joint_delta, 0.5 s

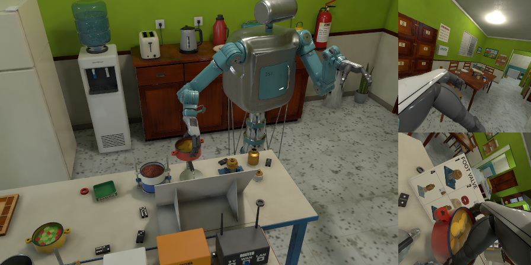R joints -19 44 49 109 43 -76 -18, 312 -633 251, -6 -33 -94, 99 -14 -1, 96, tips 15 -17 120, 22 111 120, 5 111 124. L joints 32 16 -17 139 1 -93 87, 504 158 458, 66 -57 -50, -71 -69 -14, 96, tips 15 12 123, 21 -106 124, 4 -106 125. Torso joints 410. Base. Camera 1379 -1145 1097, -74 39 -54, 48 88 -2

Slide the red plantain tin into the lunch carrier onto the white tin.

R494512599361436506529500t498526504i498472506m501473502
